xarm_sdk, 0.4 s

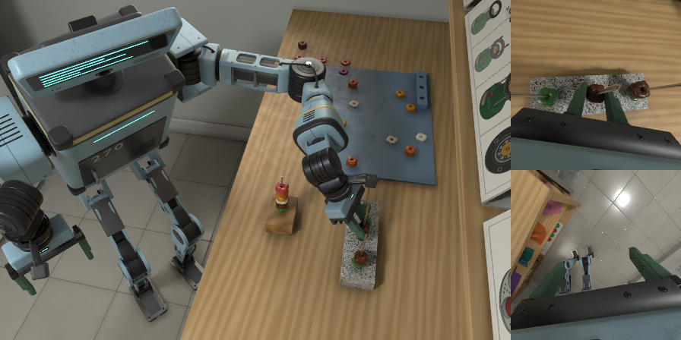R 432 -291 242, 0 0 -100, 0 -100 0, 110. L 686 327 84, 52 23 -82, 40 -92 0, 31. Base. Camera 1048 -246 1055, -53 38 -76, 62 78 -4
right.set_servo_cartesian([431.5, -290.8, 242.3, 180.0, 0.0, 0.0])
right.set_gripper_position(850)
left.set_servo_cartesian([686.3, 327.1, 84.2, -179.9, -34.9, 23.7])
left.set_gripper_position(238)
base.move(0.0, 0.0, 0.0)

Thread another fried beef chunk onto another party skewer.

right.set_servo_cartesian([431.4, -290.9, 242.6, 180.0, -0.1, 0.0])
left.set_servo_cartesian([686.1, 327.2, 82.3, -179.9, -34.9, 23.7])
left.set_gripper_position(170)
base.move(0.0, 0.1, 0.0)
